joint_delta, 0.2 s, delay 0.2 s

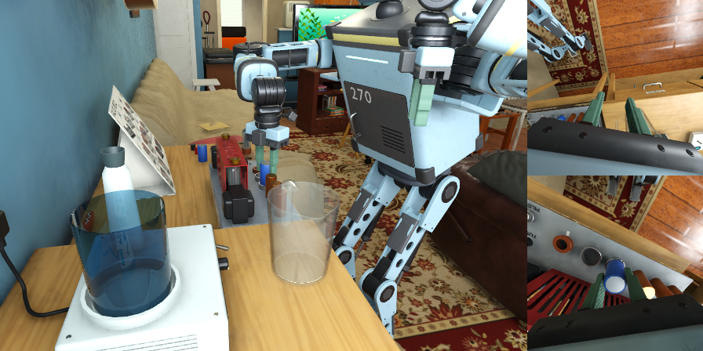R joints 109 12 -97 93 -93 82 -124, 457 4 117, 0 0 -100, -42 91 0, 34. L joints 129 78 -78 127 -68 111 -162, 331 362 333, 0 0 -100, 57 82 0, 38. Torso joints 449. Base. Camera 869 819 496, -41 -82 -40, -90 44 1

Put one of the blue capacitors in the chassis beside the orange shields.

R496498498495496497498494 B500500500
